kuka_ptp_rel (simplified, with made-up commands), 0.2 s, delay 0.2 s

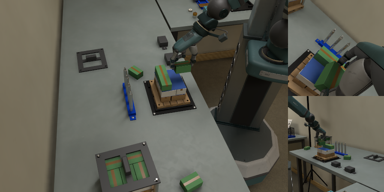R joints 60 -2 129 16 5, 295 -377 154, 4 3 -100, 43 -90 0, 35, tips 15 13 124, 15 82 125, 7 44 63. Torso joints 523. Base. Camera 1054 -329 769, -67 -18 -72, -25 97 -1

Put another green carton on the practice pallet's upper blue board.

GRIP(20.5)
